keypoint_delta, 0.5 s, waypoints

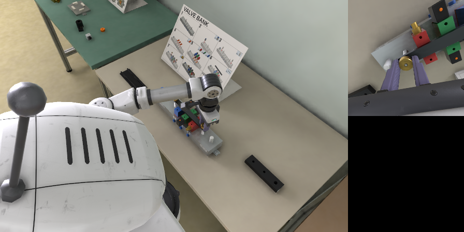R 119 836 575, 0 100 0, -37 0 93, 25. Base. Camera 937, 0 80 60, 100 0 0

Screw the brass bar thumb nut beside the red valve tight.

R500500500511500489489500511
